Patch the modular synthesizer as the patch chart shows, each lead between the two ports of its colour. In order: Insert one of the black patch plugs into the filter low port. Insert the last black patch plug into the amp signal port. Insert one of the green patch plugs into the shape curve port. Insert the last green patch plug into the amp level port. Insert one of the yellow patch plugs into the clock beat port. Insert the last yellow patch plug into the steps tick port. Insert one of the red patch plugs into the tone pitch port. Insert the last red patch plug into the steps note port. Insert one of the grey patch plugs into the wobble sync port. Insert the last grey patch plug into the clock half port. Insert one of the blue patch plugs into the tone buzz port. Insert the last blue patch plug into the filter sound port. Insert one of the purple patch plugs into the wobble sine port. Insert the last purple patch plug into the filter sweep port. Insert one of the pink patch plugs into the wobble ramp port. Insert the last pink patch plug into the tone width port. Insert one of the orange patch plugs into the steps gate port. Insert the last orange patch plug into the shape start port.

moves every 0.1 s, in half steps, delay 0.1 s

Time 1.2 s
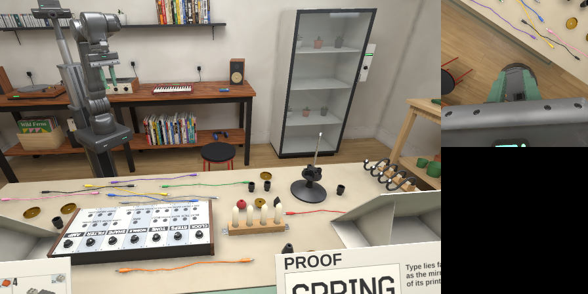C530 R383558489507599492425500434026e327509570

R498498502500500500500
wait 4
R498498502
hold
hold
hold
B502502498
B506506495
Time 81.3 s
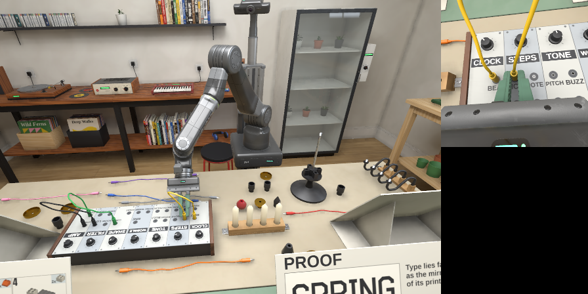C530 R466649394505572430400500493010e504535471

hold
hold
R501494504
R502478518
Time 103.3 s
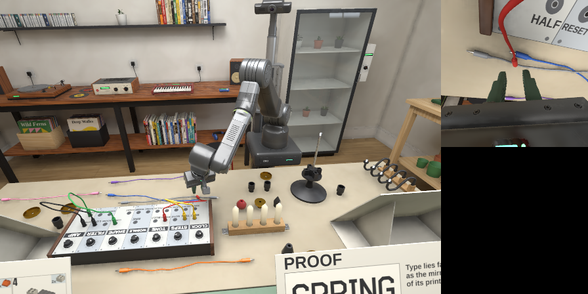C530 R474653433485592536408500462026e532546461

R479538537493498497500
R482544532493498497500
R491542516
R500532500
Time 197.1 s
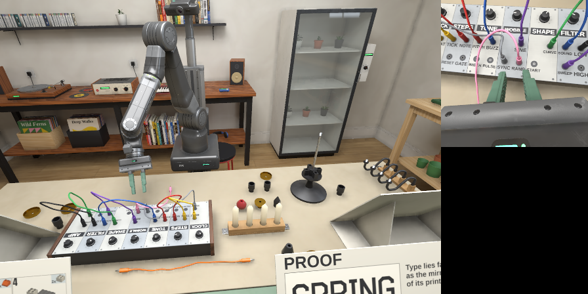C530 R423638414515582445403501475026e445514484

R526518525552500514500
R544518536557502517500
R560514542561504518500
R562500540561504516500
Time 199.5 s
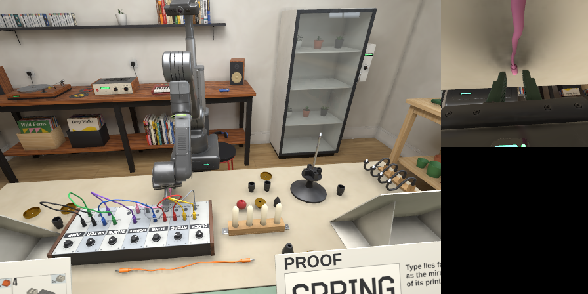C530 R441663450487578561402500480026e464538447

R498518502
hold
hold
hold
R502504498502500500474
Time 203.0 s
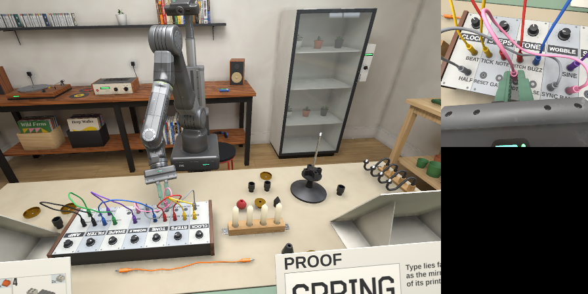C530 R449645404523573435406500467010e449519474

R500512498
R500512498
R499512496
hold
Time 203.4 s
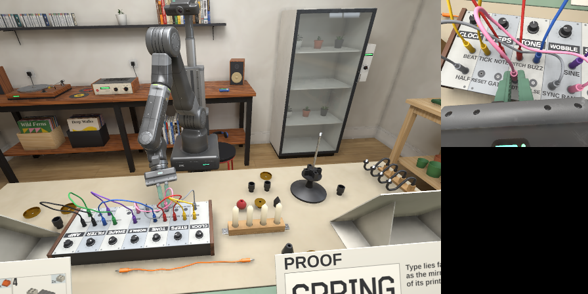C530 R448647404523572434406500467010e447520472

hold
hold
R499510496
R499516496
R501518496
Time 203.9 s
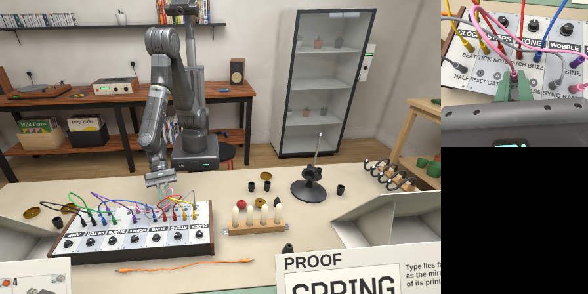C530 R448648404523572434406500467010e446521471

R501520496
R501520496
R501518496
hold
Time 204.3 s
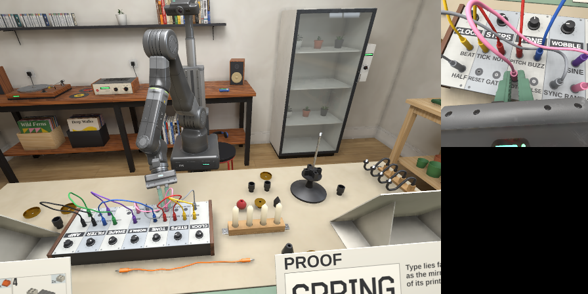C530 R448649404523571434406500467010e445521470

hold
R501512496
R501508496
hold
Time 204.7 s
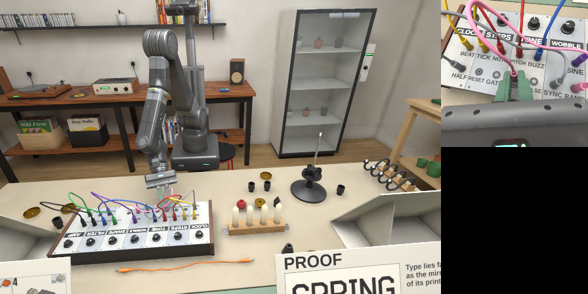C530 R448649404523571434406500467010e446521470

R501506496
hold
hold
R501506496502500502516
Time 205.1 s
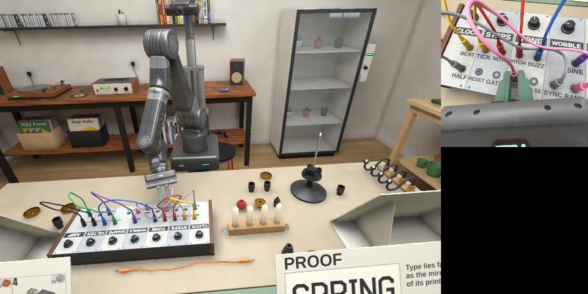C530 R448649404523572434406500467010e446521470

hold
hold
hold
R499504496
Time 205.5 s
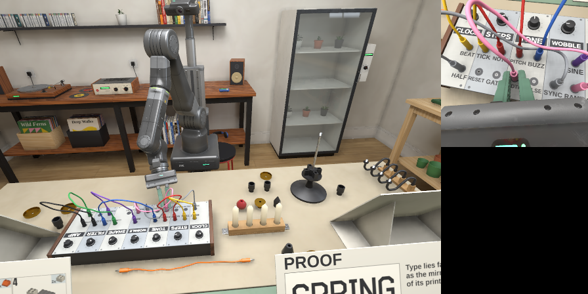C530 R448649404522572435406499467026e446521470

hold
R495490507
R490472521500500498500
R486456530502500500500
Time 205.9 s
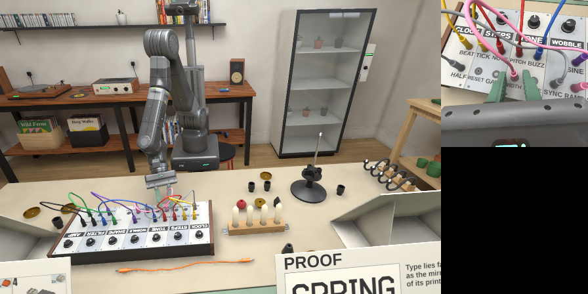C530 R448648405522572435406500467026e446519474

R486448530508502500500
R490456521515504503500
R496474509520508506500
R500486500524512507500
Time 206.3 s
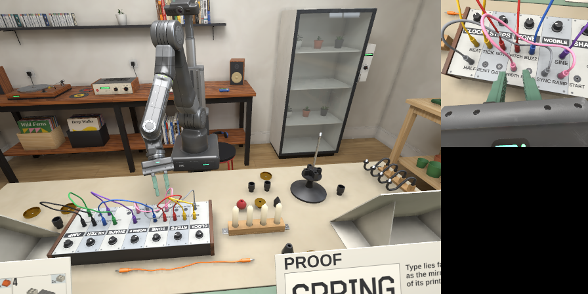C530 R445637412521577440405501469026e453513485

R505492495526514509500
R509492494528516508500
R515492493532520507500
R523488495539524508500
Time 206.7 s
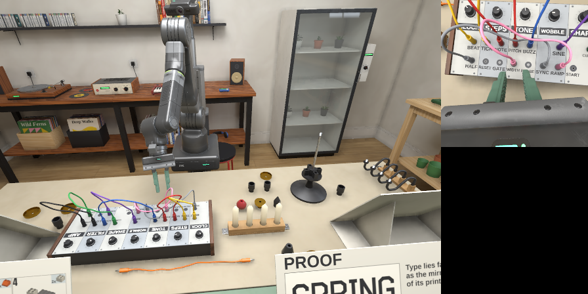C530 R446635412511589455402501480026e460512486

R542482497544534505500
R565474499544542503500
R587470496539548500500
R601470487534554497500
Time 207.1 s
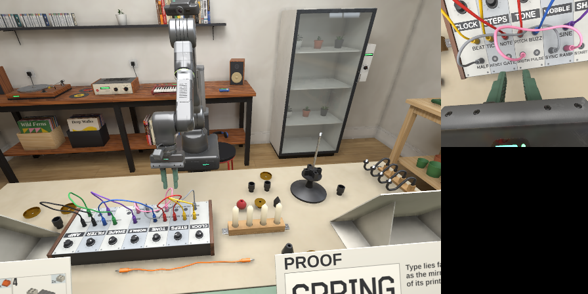C530 R458629412499599484400501507026e468514483

R607476465529558492500
R606484441526558488500
R595496419524558487500
R584510403523558483500
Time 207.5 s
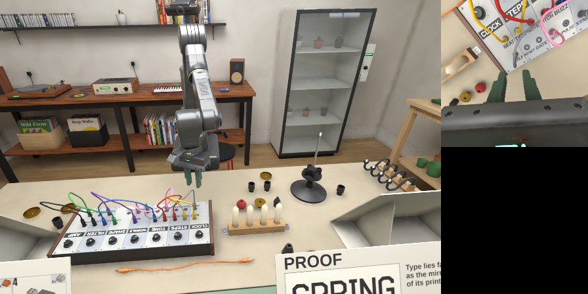C530 R480624403503600506413500549026e476522469

R572520395522558479500
R564528397520556477500
R563540403517556474500
R563550411516556468500
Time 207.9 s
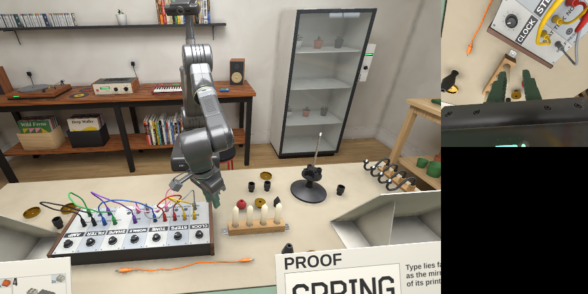C530 R496628382521596517441499581026e479539448

R559554422515554464500
R551558434513550463500
R544564446507546464500
R534566460504538471500
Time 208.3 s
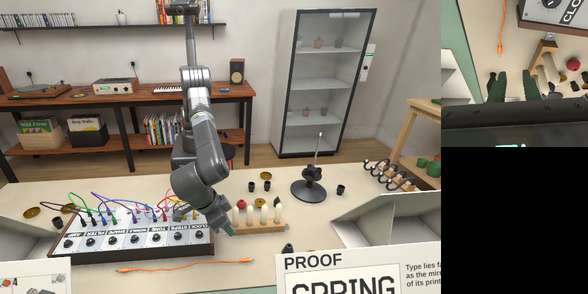C530 R508640367550586513476499597026e477553437

R526562476502524479500
R515550485499514488500
R506526491499506494500
hold
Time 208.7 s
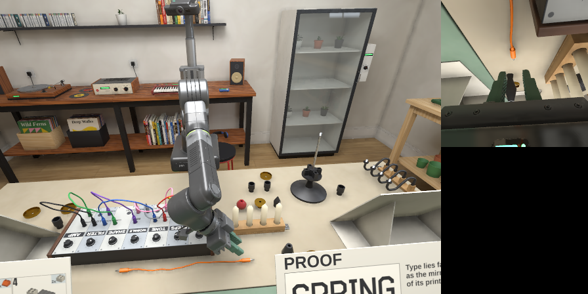C530 R513651363562578505492499600026e476558434

hold
R509524496
R518544498
R520550500
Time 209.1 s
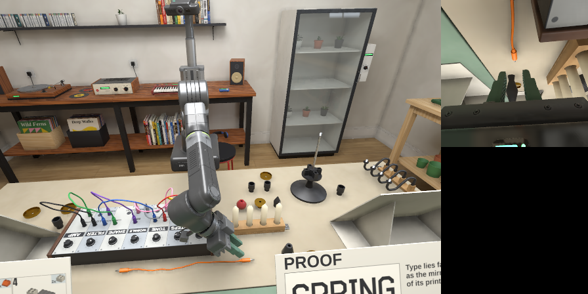C530 R514654363562578505492500600026e477560433

R516546499
R512540498
R509532496
R505518497
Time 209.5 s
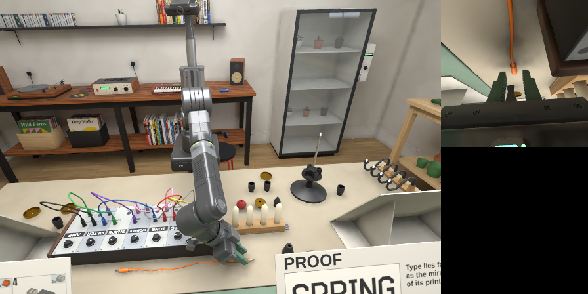C530 R518664364562578505492500600026e479565431

R501508496
hold
hold
R499502496500500500474
hold
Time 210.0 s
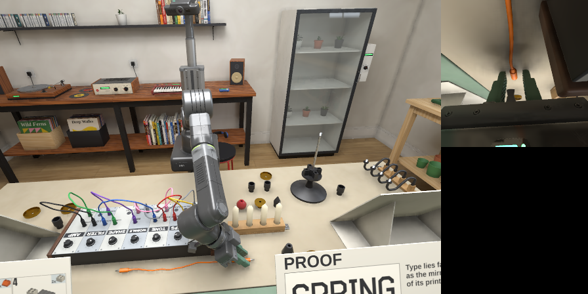C530 R518665364562578505492500600026e479565431

hold
R501504494
hold
hold
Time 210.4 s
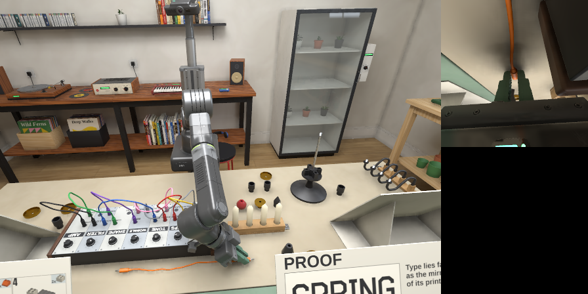C530 R518664364562578505492500600010e479565430

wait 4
R501506494
hold
hold
R498478488
R494446483498502502500
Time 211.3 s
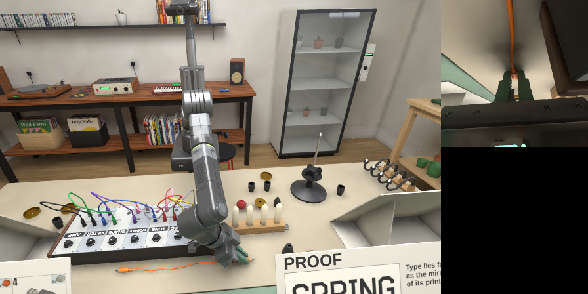C530 R518664364563578505492500600010e479564431

R489416478499504504500
R485404477501504504500
R484404473500504502500
R489414476500504502500
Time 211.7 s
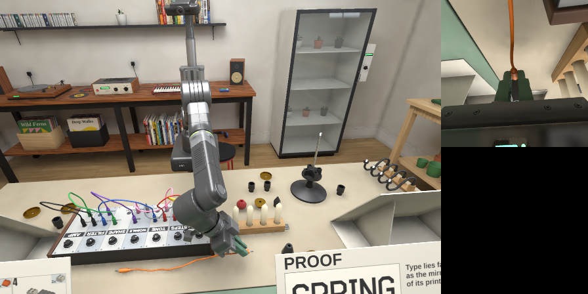C530 R515645360561580503495500600010e477556435

R492450483
R498486490500502500500
hold
hold
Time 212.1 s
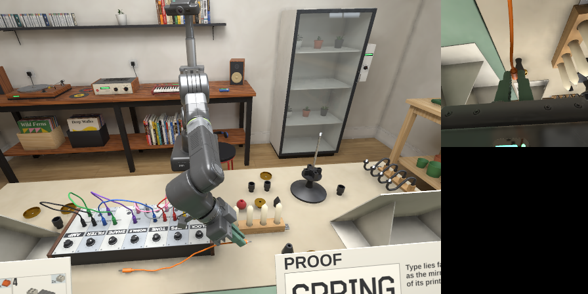C530 R513635358560580502497500600010e477553437

R496466489500502500500
R490428480500504502500
R485406479500504502500
R488402480502506500500
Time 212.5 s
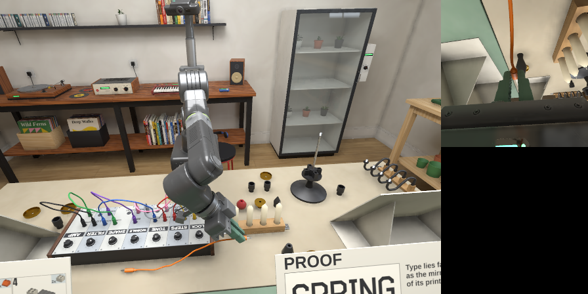C530 R512625356559581500499500600010e475550439

R490390482500508500500
R492382483500506498500
R495378485501506496500
R497380486501508496500
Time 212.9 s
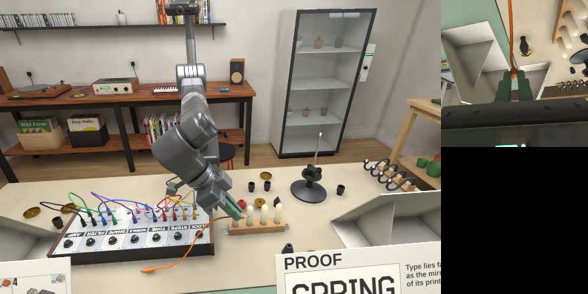C530 R510599353560580497504500600010e473545442

R503380493499508494500
R506380501500506490500
R512380510499506486500
R520382518499508484500
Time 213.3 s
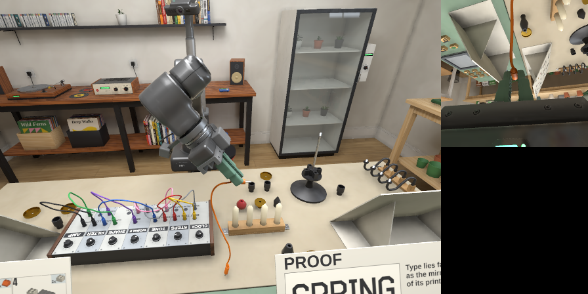C530 R510572354564576494510500600010e472541446

R525386530499508484500
R525392540498506482500
R525396552497506478500
R523400561497506478500
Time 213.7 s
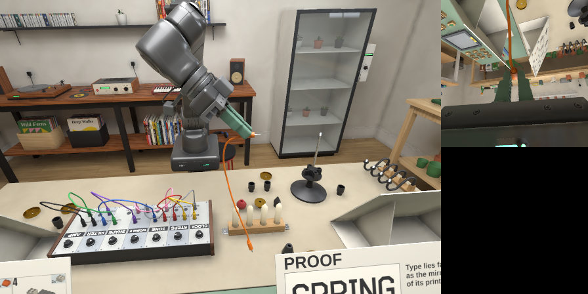C530 R516547363573567488516500599010e471529457

R515406572497506478500
R505416581495504478500
R488432590496504482500
R471450594499504486500
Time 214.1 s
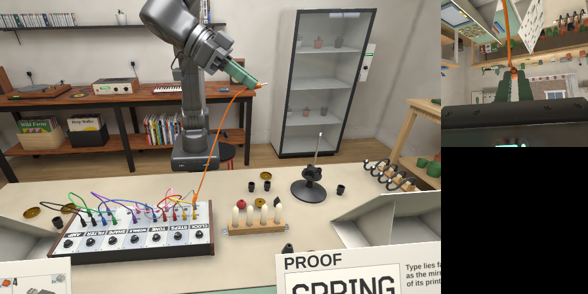C530 R518527381583554483520501598010e467515480

R455470595500502490500
R442488594
R427508589501500504500
R415522583502500508500
